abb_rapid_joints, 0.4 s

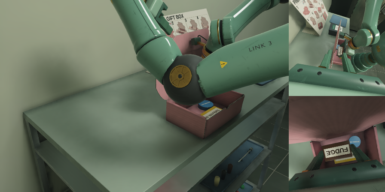R joints 95 -6 -113 81 97 -80 117, 470 80 925, 30 -1 -95, -1 -100 1, 84. L joints 59 29 -14 82 143 -139 1, 528 200 1132, -2 -76 -65, -100 0 3, 33. Torso joints 368. Base. Camera 42 743 1290, 64 -62 -45, -70 -72 1
T_ROB_R: MoveAbsJ [94.9,-5.9,-112.8,81.3,96.7,-80.5,117.5], vmax, fine, tool0;
T_ROB_R: g_MoveTo 84.3;
T_ROB_L: MoveAbsJ [59.0,28.6,-14.2,81.7,142.8,-138.7,1.2], vmax, fine, tool0;
T_ROB_L: g_MoveTo 33.1;
Set_torso [367.8];
Set_base [0.0,0.0,0.0];

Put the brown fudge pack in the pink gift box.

T_ROB_R: MoveAbsJ [85.3,-10.7,-116.2,68.1,89.6,-73.8,111.6], vmax, fine, tool0;
T_ROB_R: g_MoveTo 78.4;
T_ROB_L: MoveAbsJ [58.7,28.4,-14.0,81.4,142.6,-138.8,0.9], vmax, fine, tool0;
Set_torso [369.9];
